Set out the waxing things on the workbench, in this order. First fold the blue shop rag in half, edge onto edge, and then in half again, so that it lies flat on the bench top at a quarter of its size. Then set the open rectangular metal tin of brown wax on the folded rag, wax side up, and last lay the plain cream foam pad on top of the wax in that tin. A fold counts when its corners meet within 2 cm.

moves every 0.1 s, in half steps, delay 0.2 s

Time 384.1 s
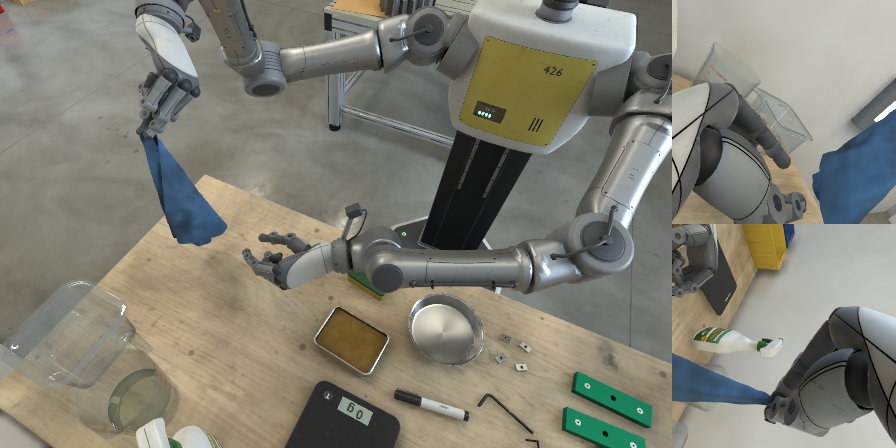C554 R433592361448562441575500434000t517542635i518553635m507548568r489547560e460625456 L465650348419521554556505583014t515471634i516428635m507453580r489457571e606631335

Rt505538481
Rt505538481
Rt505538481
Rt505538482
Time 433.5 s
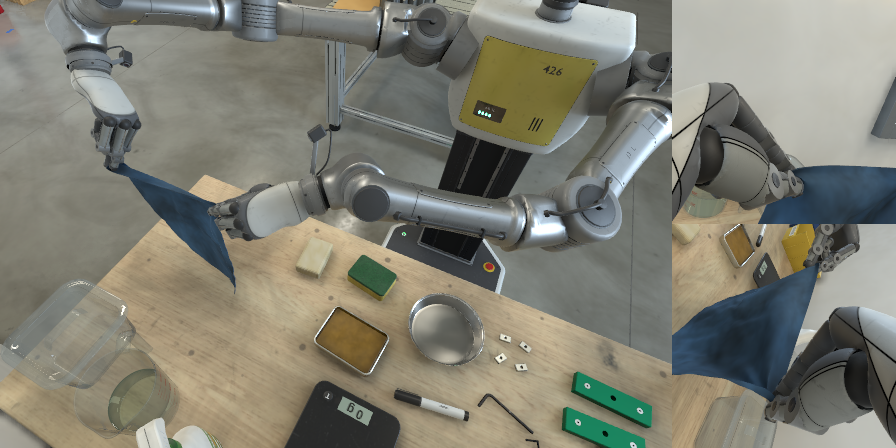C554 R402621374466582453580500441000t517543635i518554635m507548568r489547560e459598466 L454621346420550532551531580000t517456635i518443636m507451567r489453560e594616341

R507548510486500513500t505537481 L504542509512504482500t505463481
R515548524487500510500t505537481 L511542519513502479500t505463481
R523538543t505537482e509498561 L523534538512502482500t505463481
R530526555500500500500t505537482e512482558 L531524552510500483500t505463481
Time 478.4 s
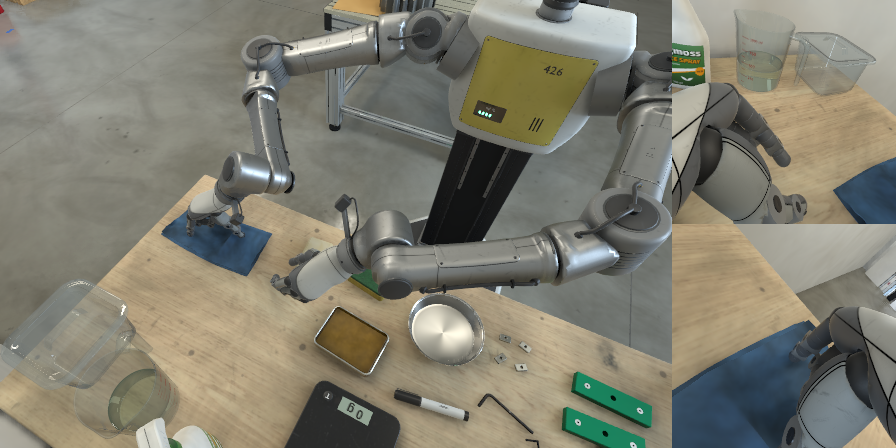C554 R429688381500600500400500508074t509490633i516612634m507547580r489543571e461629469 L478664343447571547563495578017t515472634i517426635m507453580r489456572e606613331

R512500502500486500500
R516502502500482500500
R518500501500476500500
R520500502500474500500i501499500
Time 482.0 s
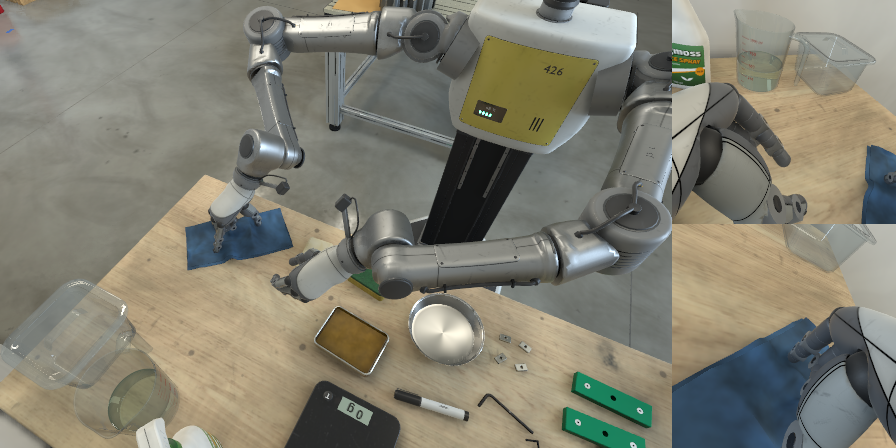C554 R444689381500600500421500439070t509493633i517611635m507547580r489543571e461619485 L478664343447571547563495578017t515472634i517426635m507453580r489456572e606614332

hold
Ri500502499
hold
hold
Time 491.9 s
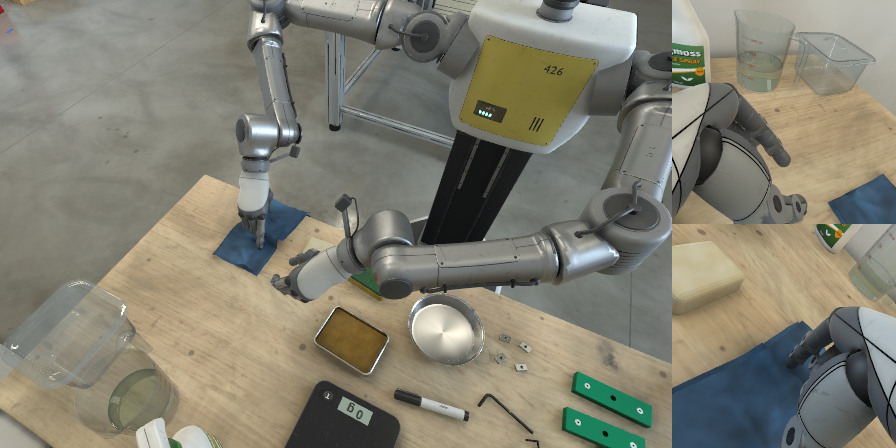C554 R459688387500600499488499401070t509490633i517604636m507547580r489543571e463603494 L478664343447571547563495578017t515472634i517426635m507453580r489456572e606614332

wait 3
Ri500501499
hold
Ri500502499
R503502501i500501500
Ri500500501
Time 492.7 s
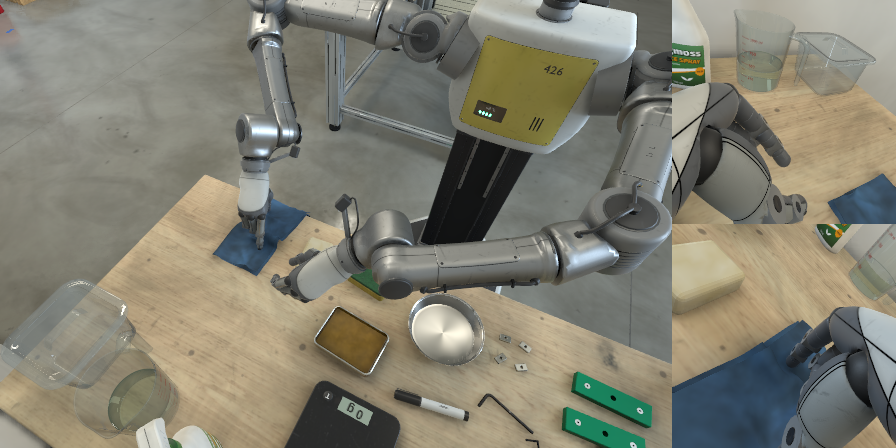C554 R459689387500600500488500401070t509490633i517605635m507547580r489543571e463603494 L478664343447571547563495578017t515472634i517426635m507453580r489456572e606614332

Ri500498501
hold
Ri501498500
Ri501499500
hold
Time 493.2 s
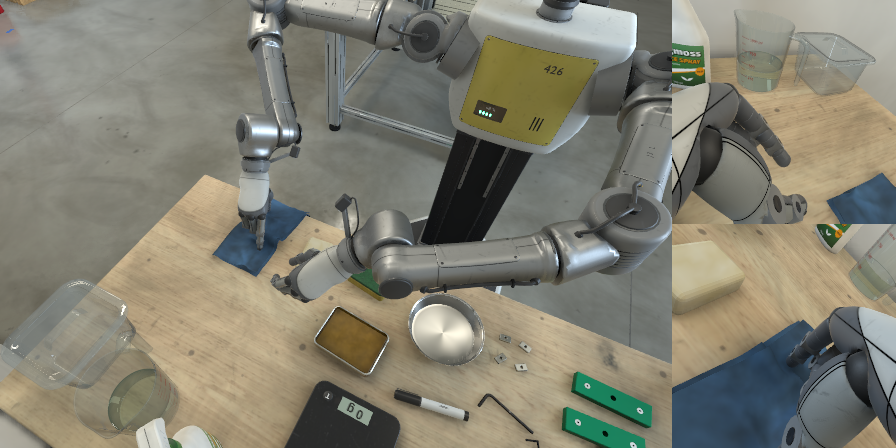C554 R459689387500600500488500401071t509490633i516606636m507547580r489543571e463603494 L478664343447571547563495578017t515472634i517426635m507453580r489456572e606614332

hold
Ri500498500
Ri500497501
hold
Ri501496501
Ri501496501
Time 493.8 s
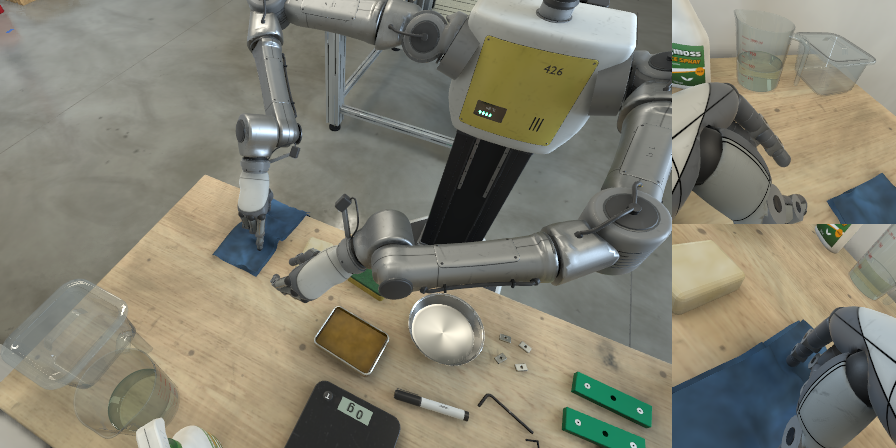C554 R459689387500600500488500401071t509490633i516606636m507547580r489543571e463603494 L478664343447571547563495578017t515472634i517426635m507453580r489456572e606614332

hold
hold
Ri501496501
hold
hold
Ri500496501
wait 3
Ri501497500
hold
Ri500498500
hold
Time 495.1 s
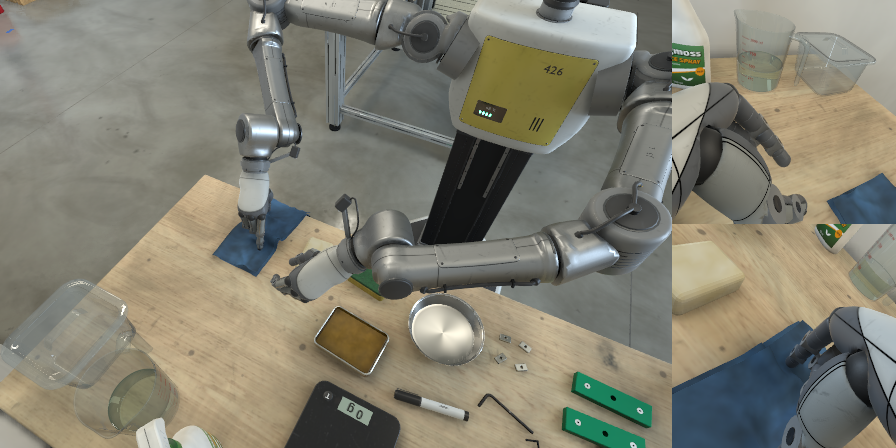C554 R459689387500600499488499401070t509490633i517605636m507547580r489543571e463603494 L478664343447571547563495578017t515472634i517426635m507453580r489456572e606614332

Ri500497501
Ri500496501
Ri501495501
hold
Ri501495501
hold
Ri500495501
hold
Ri500494501
hold
hold
hold
hold
hold
hold
hold
hold
hold
hold
hold
Ri501495501
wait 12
Ri500496501
R500502500
R498502496
R497504493
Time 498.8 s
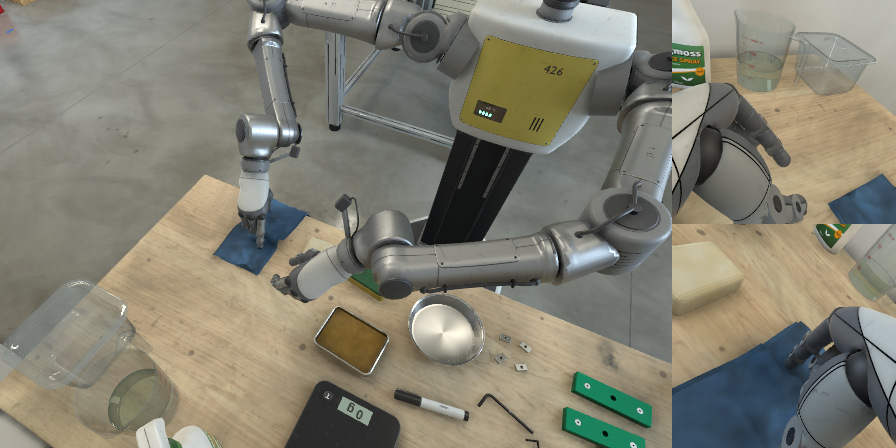C554 R459688387500600499488499401069t509490633i517602637m507547580r489543571e463603494 L478664343447571547563495578017t515472634i517426635m507453580r489456572e606614332

R494504492i500499500
R493504490i500501500
R493502490i500503499
R494502492
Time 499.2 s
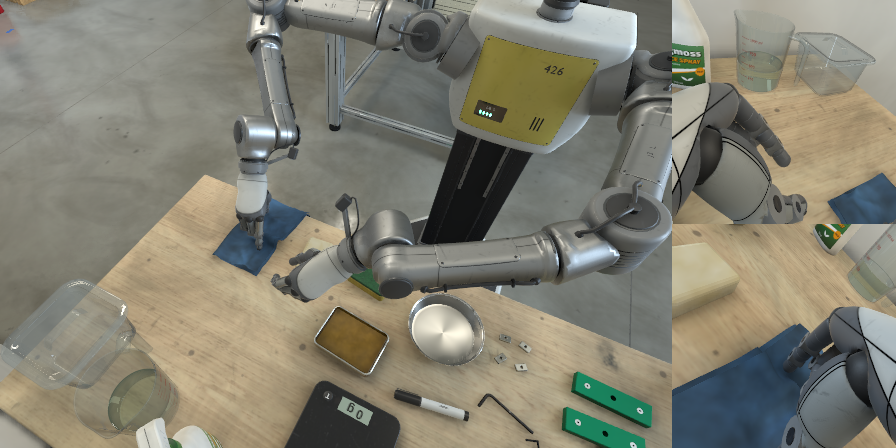C554 R458688385500600499488499401067t509490633i517598637m507547580r489543571e463605492 L478663343447571547563495578017t515472634i517426635m507453580r489456572e606614332

R498502494i499503499
Ri499503500
hold
Ri500501500
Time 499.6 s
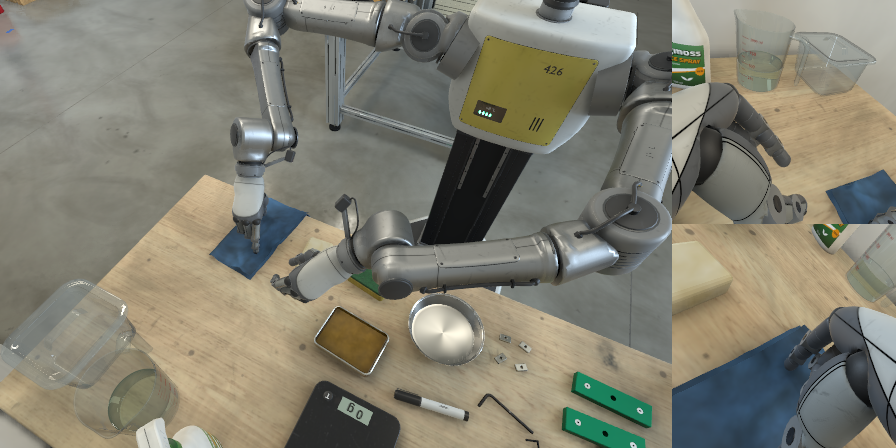C554 R456688383500600500488500401069t509490633i516602636m507547580r489543571e463605491 L478664343447571547563495578017t515472634i517426635m507453580r489456572e606614332

hold
Ri500502499
hold
hold
hold
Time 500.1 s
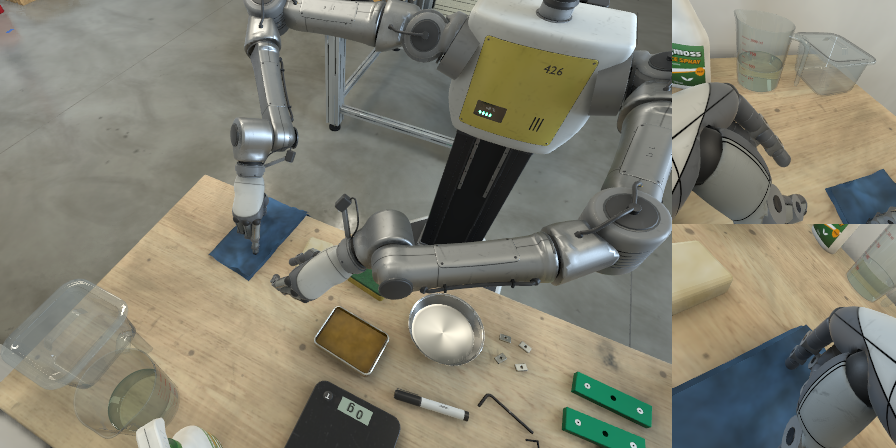C554 R456688384500600500488500401070t509490633i516603636m507547580r489543571e462605491 L478664343447571547563495578017t515472634i517426635m507453580r489456572e606614331

Ri501500500
hold
hold
Ri501499501
Ri501498501
hold
hold
hold
Ri500499500
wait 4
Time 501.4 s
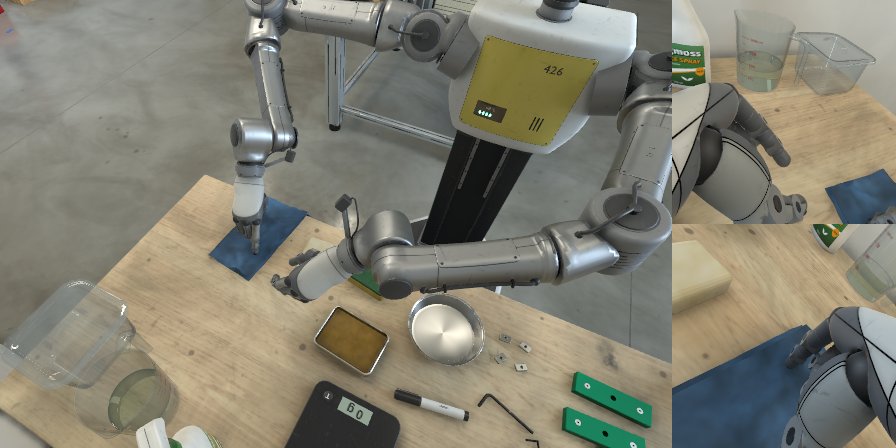C554 R456688383500600500488500401069t509490633i517603636m507547580r489543571e462605491 L478664343447571547563495578017t515472634i517426635m507453580r489456572e606614331

hold
hold
hold
hold
hold
Ri501498500
Ri501498501
hold
Ri500497501
Ri500498500
Ri500499500
hold
Ri501500500
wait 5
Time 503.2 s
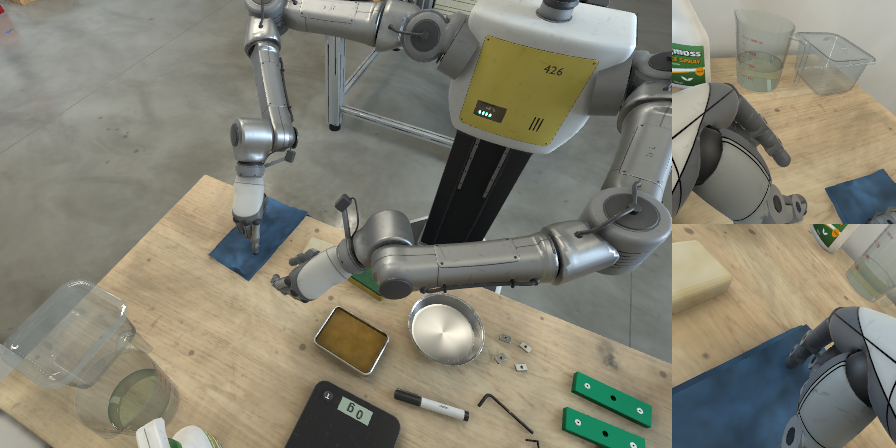C554 R456688383500600500488500401069t509490633i517603636m507547580r489543571e463605491 L478664343447571547563495578017t515472634i517426635m507453580r489456572e606614331

hold
Ri500499500
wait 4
Ri500498501
hold
hold
hold
Ri500499500
Ri501500500
Ri501501499
hold
Ri500501500
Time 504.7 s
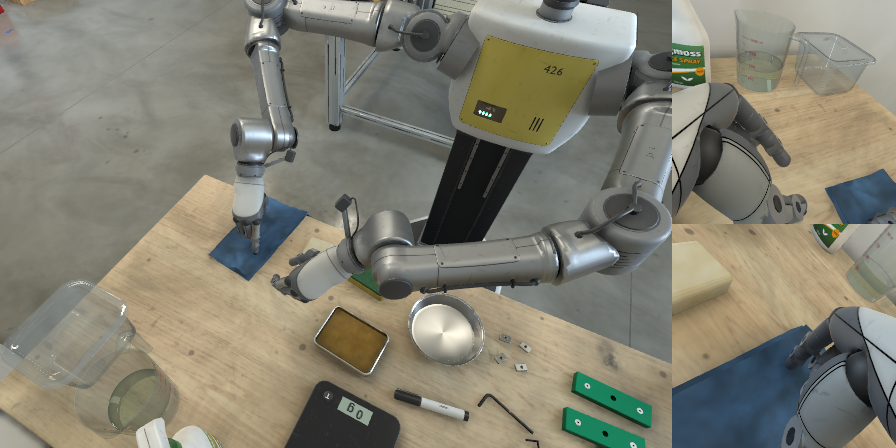C554 R456688383500600500488500401069t509490633i516602637m507547580r489543571e462605491 L478664343447571547563495578017t515472634i517426635m507453580r489456572e606614331

hold
Ri500499500
Ri500499500
hold
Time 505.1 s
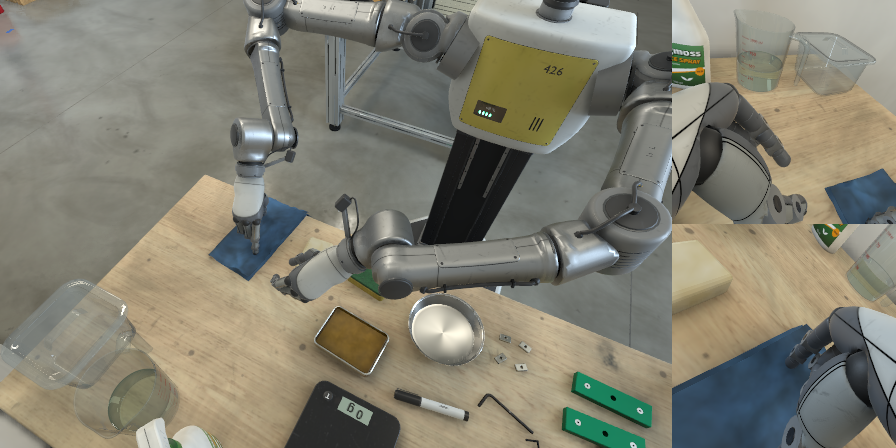C554 R456688384500600500488500401070t509490633i517603636m507547580r489543571e463605491 L478664343447571547563495578017t515472634i517426635m507453580r489456572e606614331

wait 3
Ri501498500
Ri501498501
hold
Ri501497501
hold
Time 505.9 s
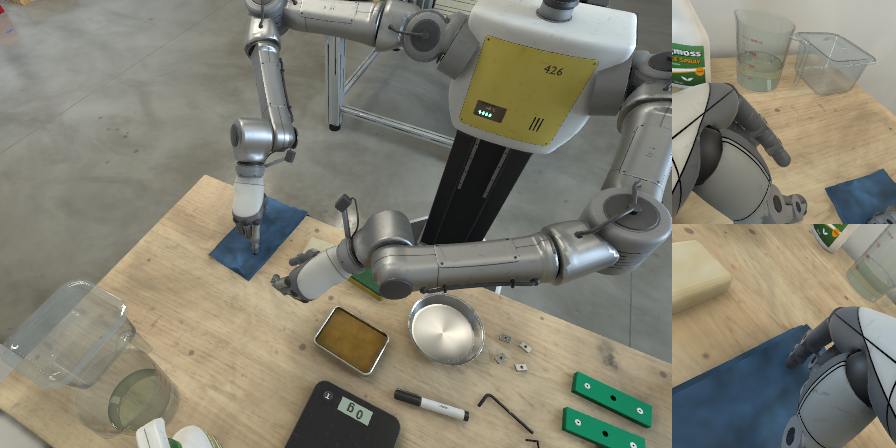C554 R456688383500600500488500401069t509490633i517603637m507547580r489543571e462605491 L478664343447571547563495578017t515472634i517426635m507453580r489456572e606614331

Ri500499500
hold
hold
hold
hold
Ri501500500
hold
hold
hold
Ri500499500
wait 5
Ri500498501
hold
hold
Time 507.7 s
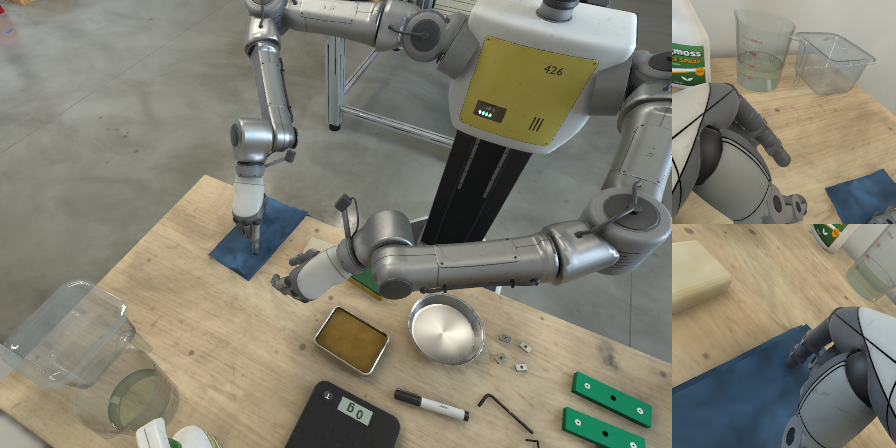C554 R456688383500600500488500401069t509490633i517603636m507547580r489543571e462606491 L478664343447571547563495578017t515472634i517426635m507453580r489456572e606614331

hold
Ri500499500
hold
Ri500501500
Ri500501500
hold
Ri500502499
hold
Ri500503499
hold
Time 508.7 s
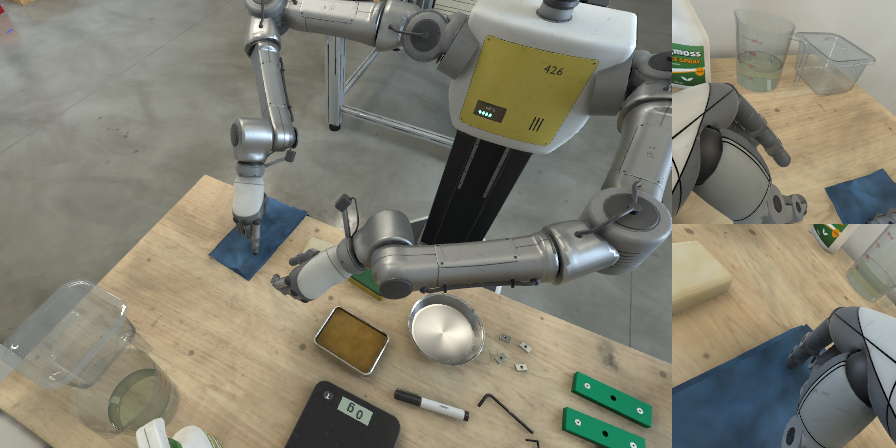C554 R456688384500600500488500401070t509490633i516604636m507547580r489543571e462605491 L478664343447571547563495578017t515472634i517426635m507453580r489456572e606614331

Ri500501500
hold
Ri501499500
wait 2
Ri500498501
Ri500497501
hold
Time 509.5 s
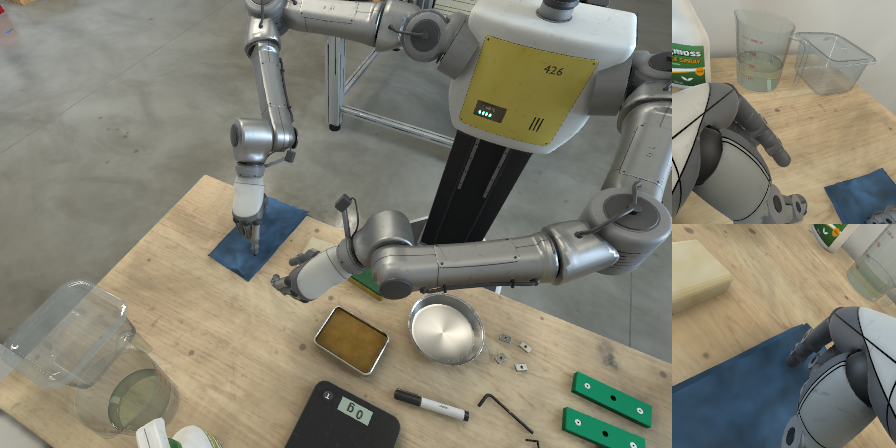C554 R456689383500600500488500401070t509490633i517605635m507547580r489543571e462606491 L478664343447571547563495578017t515472634i517426635m507453580r489456572e606614331

Ri501497501
hold
hold
hold
hold
Ri500499500
hold
hold
Ri500499500
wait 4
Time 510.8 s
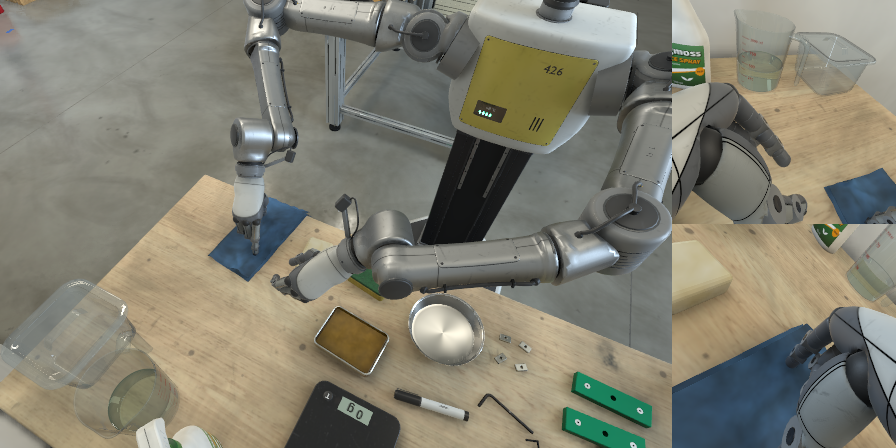C554 R456688383500600500488500401070t509490633i517605636m507547580r489543571e462606491 L478664343447571547563495578017t515472634i517426635m507453580r489456572e606614331

hold
hold
Ri501498500
Ri501497501
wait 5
Ri500498500
hold
hold
hold
hold
Ri500497501
hold
hold
hold
hold
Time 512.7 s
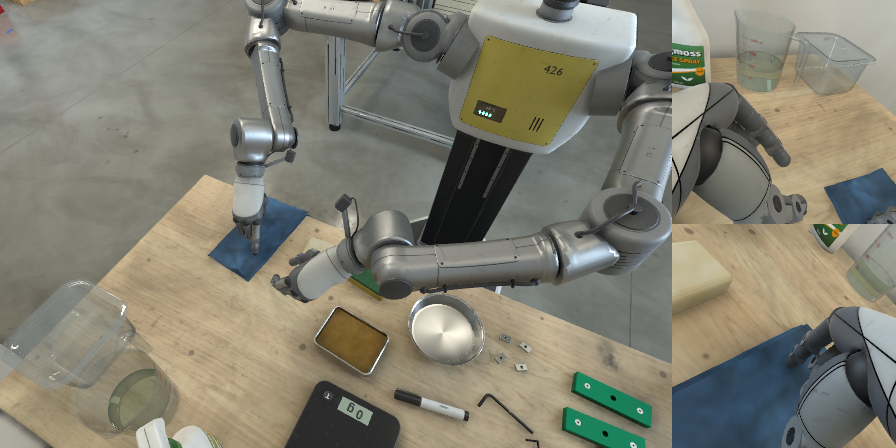C554 R456688383500600500488500401070t509490633i516603636m507547580r489543571e462606491 L478664343447571547563495578017t515472634i517426635m507453580r489456572e606614331

hold
hold
Ri500498500
hold
Ri500499500
hold
hold
hold
Ri501498501
Ri501497501
hold
hold
Ri500498500
Ri500499500
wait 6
R502480504t501504501i500496501 L508498518496506502500t500502500i500498500
R499460509500498500500t501508501i500496500 L511498536490512502500t499505500i499495500
R496454517497492497500t502510501i500495499 L518496551485518504500
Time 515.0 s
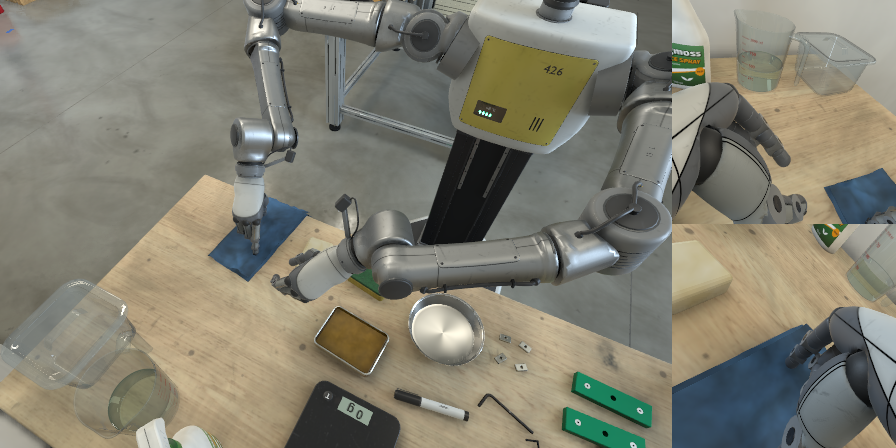C554 R456688384500600500488500401070t509490633i517604636m507547580r489543571e463605491 L478664343447571547563495578017t515472634i517426635m507453580r489456572e607613331

R494460527493484494500t502510500i500494499 L521494563480524504500i500497500
R488474533490476491500t502510500i500493499 L523494573478528505500
R482482538487472490500t502510500i500491500 L522496577478530505500
R481490541485472491500t502510500i500490500 L522498577478530505500
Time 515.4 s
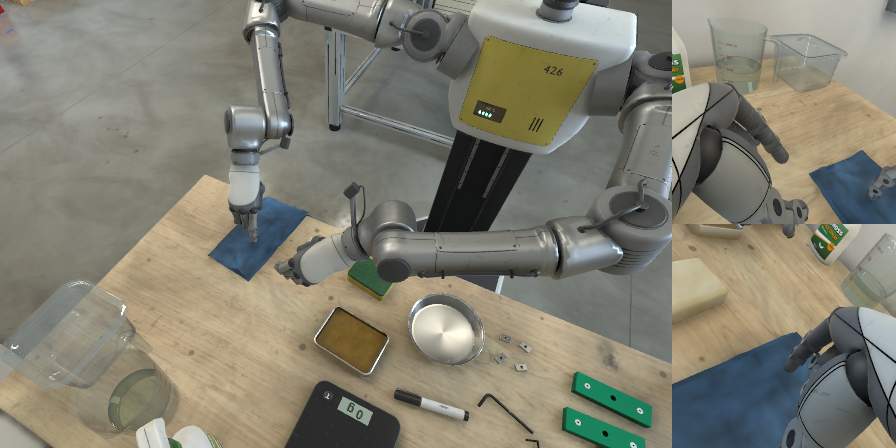C554 R455680387503600497496497400053t511502634i517596636m507547580r489543571e465594495 L481663354452575546573506568024t514477634i516422635m507453580r489456572e607610331

R483490542485472491500t502511500i500490500 L524498577476530504500
R485490541487470490500t502510500i500496500 L525498579476530504500
R486488543486468488500t500502500i499497500 L525498579476530506500
R484490544486468487500t500501500 L523506575480528509500
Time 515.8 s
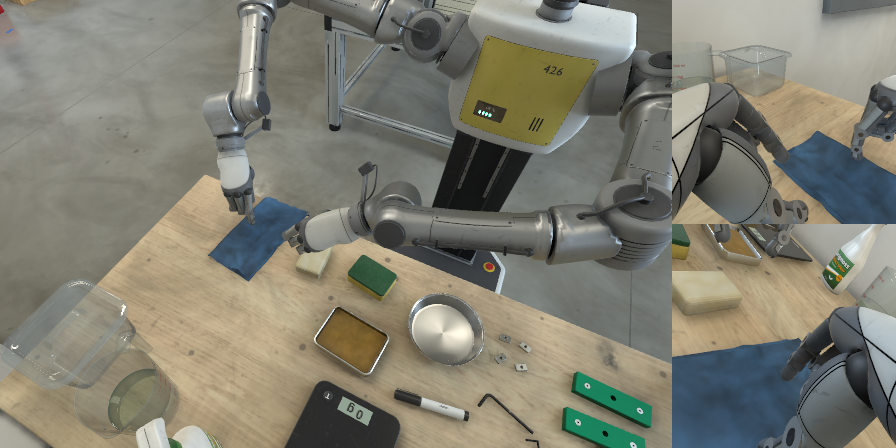C554 R451678396510599487515486402034t513515634i517583636m507547580r489543571e467590498 L485663370459581542586519548024t514477634i517421635m507453580r489456572e606607331

R484494544484468487500t500501500i500498500 L523512569481528512500
R489500540486468487500t500503500e489550494 L522522560483528516500
R491504541486468487500t500508499i501490498m500500499r500500499e490560498 L521528554485528522500
R496508541486468487500t500502500i500499500m499500500r500501500e489568496 L519534550486526523500
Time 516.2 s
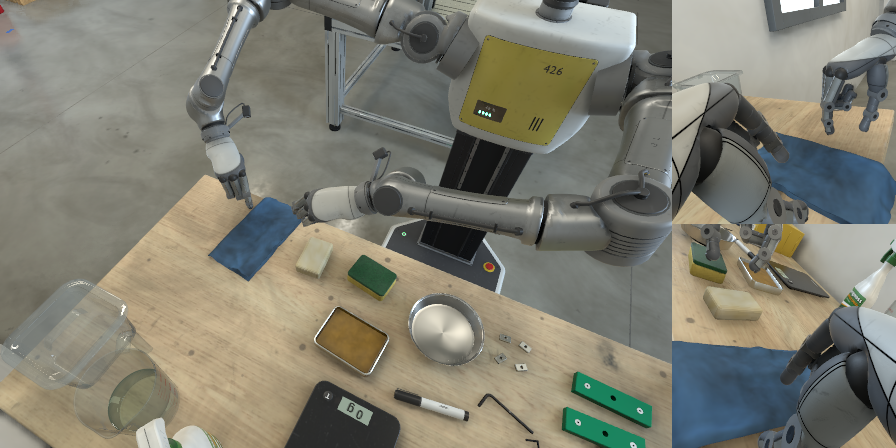C554 R447677404521596480535473410030t513518634i516582636m507547580r489543571e466595499 L489665384461584537591531526024t514477634i517421635m507453580r489456572e606610331

R498510540487470486500i500502500e488576492 L519534549487526525500
R501514537488470483500r500500501e490584487 L517536545487526525500
R501516537488470483500e492590482 L514540542487526525500e502532506
R502518536487468484500t500499500m501500500e494592476 L506548534490520522500e501564517
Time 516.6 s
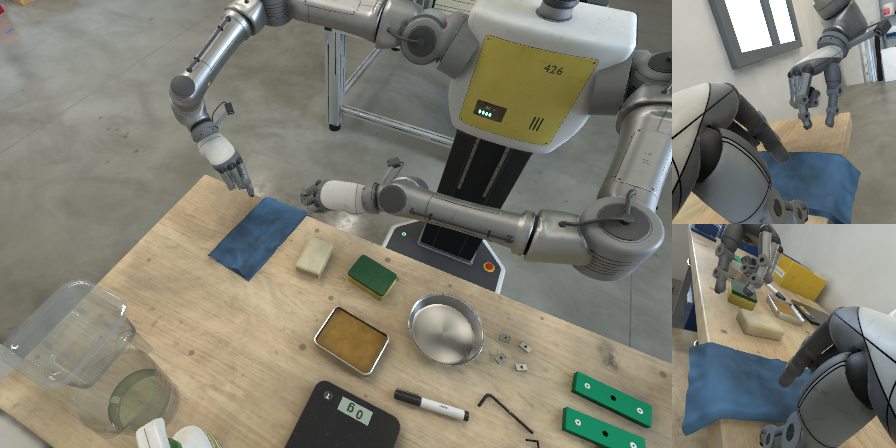C554 R446678410533591476549462422025t514522634i517579635m506547580r489544571e465604499 L491672393454581536588546507024t514477634i517421635m507453580r489456572e608621331

R502520536487468486500e496590471 L501550528494514516500e503580523
R506522530487470486500e499590463 L497546514498506510500e501566522
R509524527489470485500 L497536508501504506500e495540519
R513530525492472486500 L497520503502502504500e495522513
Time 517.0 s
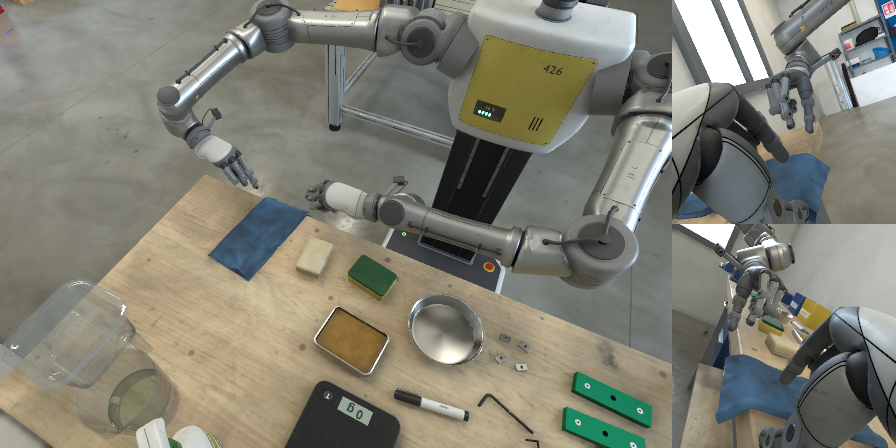C554 R446681418549584476561447441027t514520634i517581635m507547580r489543572e464624494 L492682401447577537579560489024t514477634i517421635m507453580r489456572e609637335

R517536519493476488500 L501506502e494506507
R518534512496482491500 Le494496502
R518528506498486494500
R512514503
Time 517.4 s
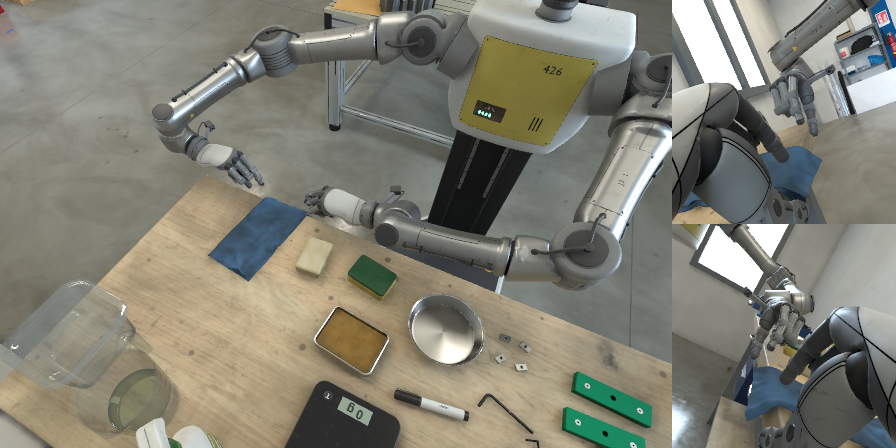C554 R449688423561577479564437457028t514520634i517581635m507547580r489543572e465635487 L491686402446575538578561488024t514477634i517421635m507453580r489456572e609640337

hold
R503498503
hold
Rt500499500i500502500 Lt500502500i500498500
